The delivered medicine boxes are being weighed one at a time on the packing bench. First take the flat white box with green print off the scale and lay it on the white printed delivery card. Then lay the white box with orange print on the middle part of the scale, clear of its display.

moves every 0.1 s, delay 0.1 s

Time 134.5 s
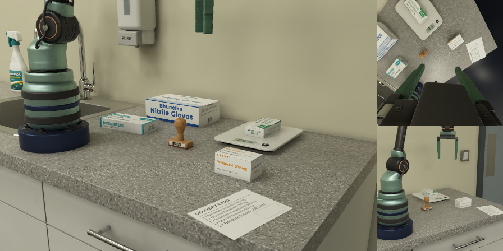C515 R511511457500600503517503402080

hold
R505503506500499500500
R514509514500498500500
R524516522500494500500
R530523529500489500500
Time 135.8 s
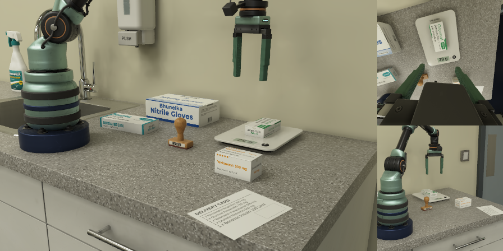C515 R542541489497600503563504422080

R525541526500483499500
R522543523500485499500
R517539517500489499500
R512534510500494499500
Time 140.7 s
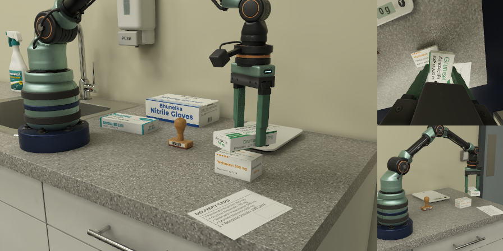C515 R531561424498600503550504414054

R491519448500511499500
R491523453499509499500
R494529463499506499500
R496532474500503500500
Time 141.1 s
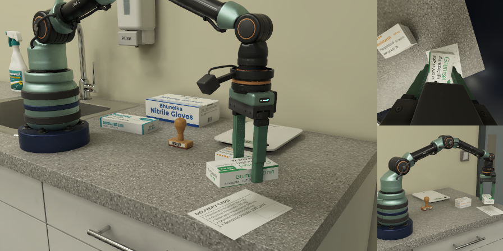C515 R527570402499600504536504407054

R498528486
R500521495
R501511499
hold
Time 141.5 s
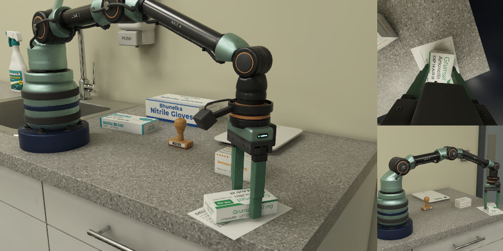C515 R526581397499600504535504406054

R500502500
hold
R500500500
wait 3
R500500500500500500526
hold
hold
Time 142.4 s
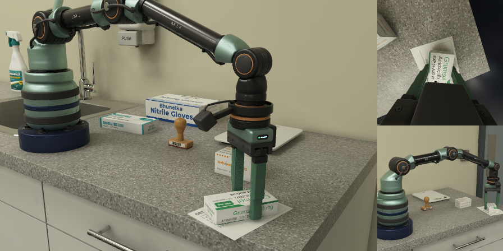C515 R527581396499600504535504406056

hold
R500499500
R501490501
R502478502500501500500
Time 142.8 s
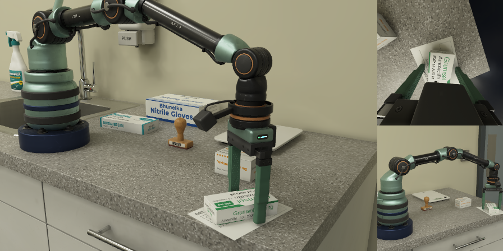C515 R526581396499600504535504406080

R502468511500509500500
R501464523500519500500
R502470533500526500500
R502480539500531500500
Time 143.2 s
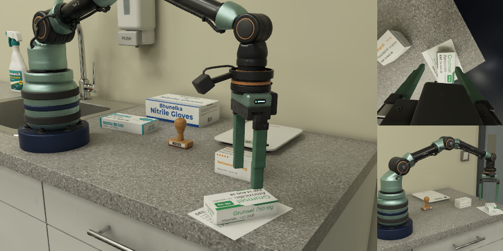C515 R528567403500600503516503401080

R502489543500533500500
R502495545500533501500
R502500546501533501500
R501505545500533500500
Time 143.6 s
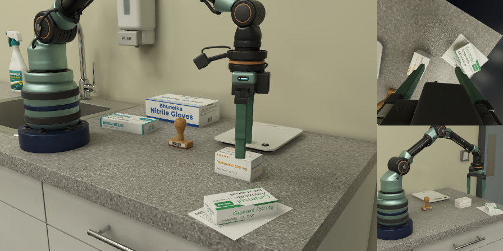C515 R529563422502600503468503405080

R501509539500525500500
R501511529500514501500
R500508516500506501500
R500504506
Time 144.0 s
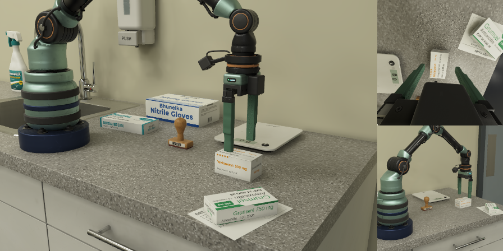C515 R529567436502600503440503420080

R500500501500500500500
R500500500
R500501499
R500510499
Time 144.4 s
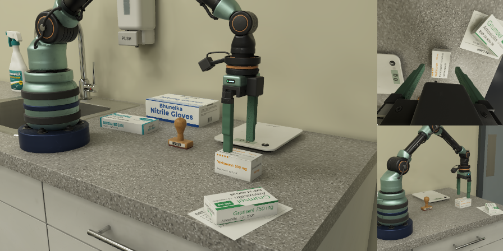C515 R529567437502600503440503420080

R500522499500499500500
R501525500
R501521501
R501512501
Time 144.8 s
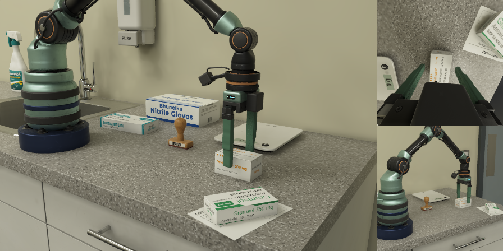C515 R529576437502600503441503420080

hold
hold
R500500500500500500466
hold
